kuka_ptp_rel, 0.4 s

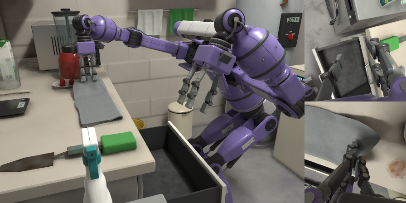R joints 139 48 -71 53 -77 101 -144, 755 -55 998, 1 16 -99, 6 -98 -16, 2. L joints 13 90 72 107 85 -112 -76, 484 522 1048, 45 13 -88, 89 -3 45, 56. Torso joints 235. Camera 805 1123 1327, -28 -88 -38, -95 30 -2

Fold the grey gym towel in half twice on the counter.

R: PTP_REL {A1 3.52, A2 7.00, A3 2.46, A4 1.12, A5 2.64, A6 -0.55, A7 -4.22}
R: GRIP(0.0)
L: PTP_REL {A1 -0.09, A2 -0.17, A3 -0.25, A4 0.12, A5 -0.09, A6 0.23, A7 -0.01}
SET_torso({t1 1.7})
